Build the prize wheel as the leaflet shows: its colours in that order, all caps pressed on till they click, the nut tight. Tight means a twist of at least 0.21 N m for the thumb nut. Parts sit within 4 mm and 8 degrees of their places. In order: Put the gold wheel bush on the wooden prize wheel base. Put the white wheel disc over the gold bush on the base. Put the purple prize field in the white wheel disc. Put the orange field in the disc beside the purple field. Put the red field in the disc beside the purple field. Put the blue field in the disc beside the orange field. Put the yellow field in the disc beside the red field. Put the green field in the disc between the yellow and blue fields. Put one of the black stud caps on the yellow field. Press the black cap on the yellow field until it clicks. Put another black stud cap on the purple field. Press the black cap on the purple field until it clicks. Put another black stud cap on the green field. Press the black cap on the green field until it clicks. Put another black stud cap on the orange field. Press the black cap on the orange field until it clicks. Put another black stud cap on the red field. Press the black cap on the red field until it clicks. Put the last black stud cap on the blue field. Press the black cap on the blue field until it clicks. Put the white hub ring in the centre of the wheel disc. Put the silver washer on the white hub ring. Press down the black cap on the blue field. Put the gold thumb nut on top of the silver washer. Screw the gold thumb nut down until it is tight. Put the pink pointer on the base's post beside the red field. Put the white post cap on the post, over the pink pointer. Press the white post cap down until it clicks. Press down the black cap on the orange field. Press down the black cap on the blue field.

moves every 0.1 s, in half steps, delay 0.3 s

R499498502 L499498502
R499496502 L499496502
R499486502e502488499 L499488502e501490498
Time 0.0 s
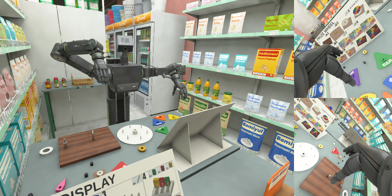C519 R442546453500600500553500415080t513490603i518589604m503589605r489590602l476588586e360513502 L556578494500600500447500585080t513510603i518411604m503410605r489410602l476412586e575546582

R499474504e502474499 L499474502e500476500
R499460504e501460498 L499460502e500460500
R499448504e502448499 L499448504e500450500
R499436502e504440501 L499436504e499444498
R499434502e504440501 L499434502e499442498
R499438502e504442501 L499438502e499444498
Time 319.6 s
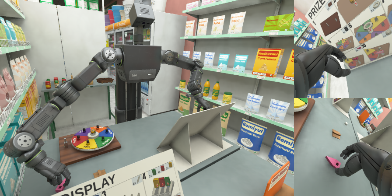C519 R418626359500600500600500500036t513515604i520563605m505563605r492534555l482533550e402558426 L596605475500600500429500571031t513483605i520439606m506439606r491466556l482467550e601534560

R501510503t500503500i500495500m500495500
Rt500504500i500495500m500495500
Ri500495500m500495500
R499500502t500501500i500495500m500495500
Rt500503499i500499499m500499499
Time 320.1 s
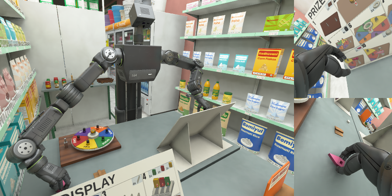C519 R419632359500600500600500501024t513519604i520556605m505556605r492534555l482533550e408559422 L596605475500600500429500571031t513483605i520439606m506439606r491466556l482467550e601534560

Rt501508498i500498499m500498498r500500498l500500498
Rt501509498m500499499
R499498502i499497499m500497499r500500497
R501492503l501500498
R500482504m500496499r500500498
R497464505500508500500r500500498l501500498
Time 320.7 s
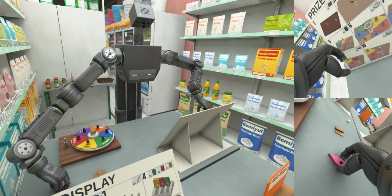C519 R419632359500600500600500501020t513521604i520554605m505554605r492534554l482533549e408559422 L596605475500600500429500571031t513483605i520439606m506439606r491466556l482467550e601534560

R491448516500518500500e427488550
R478442545500530500500r500500498l500500498
R470444580500540500500
R466450607501548498500e371460643
R464450618500554496500e395470659
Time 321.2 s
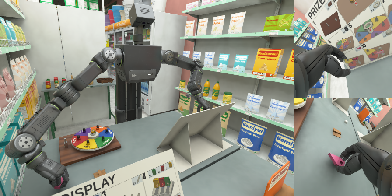C519 R418626360500600500600500495020t513521604i520554605m505554605r492534551l483533546e402559426 L596605475500600500429500571031t513483605i520439606m506439606r491466556l482467550e601534560

R460450622500558496500r500501499l500501499e418476667
R452450623501562498500e439478675
R447450624500564500500e468496683
R444452625500564500500e505522692
R442458628500564500500e542546695
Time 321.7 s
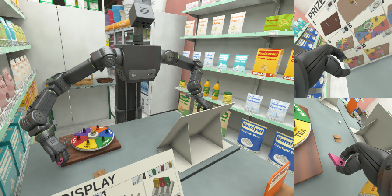C519 R412618379500600500594500465020t513521604i520554605m505554605r492534549l482533545e378553454 L595605475500600500429500571031t513483605i520439606m506439606r491466556l482467550e601534560

R441466630502564501500e577560687
R447476620502560501500e594564661
R454486603502552501500e593550627
R471494571502536501500e568530583
R482498538e538514543
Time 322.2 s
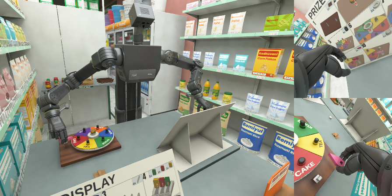C519 R400608406501600499566499425020t513521604i520554605m505554605r492535549l482534544e380557492 L595605475500600500429500571031t513483605i520439606m506439606r491466556l482467550e601534560

hold
R495502504
hold
hold
hold
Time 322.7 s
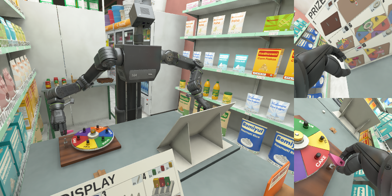C519 R396607417500600499551499414020t513521604i520554605m505554605r492535549l482534544e392564509 L596605476500600500429500571031t513483605i520439606m506439606r491466556l482467550e601534560

hold
R500500500
hold
hold
R500500500
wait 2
R503520499503494499500
R505538499504488498500
R505540499504488498500
R504528498
R501516498
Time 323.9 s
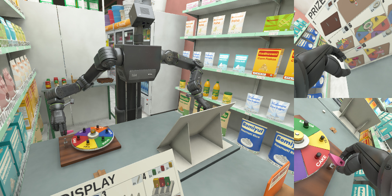C519 R396608417500600500551500414020t513521604i520554605m505554605r492535549l482534544e392564509 L596605475500600500429500571031t513483605i520439606m506439606r491466556l482467550e601534560

R499510497
R501506498
R503502499
R503500502
R501500505
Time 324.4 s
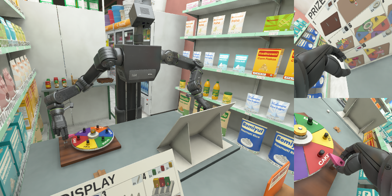C519 R396613417501600501556501417020t513521604i520554605m505554605r492535549l482534544e392565507 L596605475500600500429500571031t513483605i520439606m506439606r491466556l482467550e601534560

hold
R497500505
hold
R496500502
R496500500
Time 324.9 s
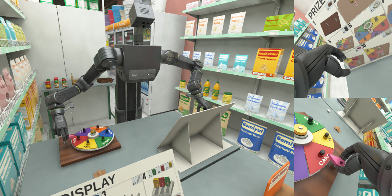C519 R397614417501600501556501417020t512521604i519554605m505554605r492535549l482534544e392565507 L595605475500600500429500571031t513483605i520439606m506439606r491466556l482467550e601534560

R497500498
R499500497
hold
R502502501
R502504501t499506499i500497499m499496498r500501499
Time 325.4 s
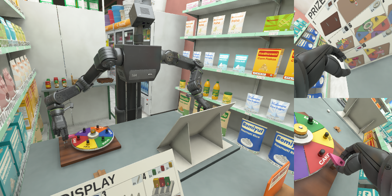C519 R396614417501600501556501417020t513521604i520554605m505554605r492535549l482534544e392565507 L596605475500600500429500571031t513483605i520439606m506439606r491466556l482467550e601534560

hold
R500504500
hold
hold
hold
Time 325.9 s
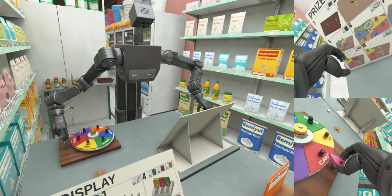C519 R396614417501600501556501417020t512521604i520554605m505554605r492535548l482534544e392565507 L596605475500600500429500571031t513483605i520439606m506439606r491466556l482467550e601534560

R499510502
R499520502t501508499i500498500l500501500
R500524500
R500522500
R500514500
